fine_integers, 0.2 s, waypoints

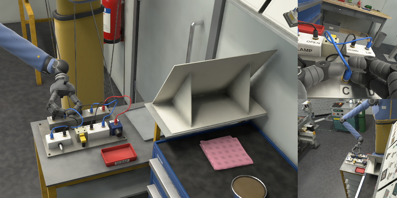R 684 -520 73, 86 -37 -36, -32 -93 18, 7, tips 0 -16 158, 15 10 158, -15 16 160. Base. Camera 1937 -1089 1116, -63 52 -57, 60 80 6
68374,-51980,7340,23320,-2423,15406,672,0,-1596,15765,1517,1004,15813,-1517,1649,16006,0,0,0

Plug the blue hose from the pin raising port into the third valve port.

68381,-52043,7344,23286,-2414,15445,2418,0,-2296,15865,1517,2604,16013,-1517,2249,16006,-1,-1,0
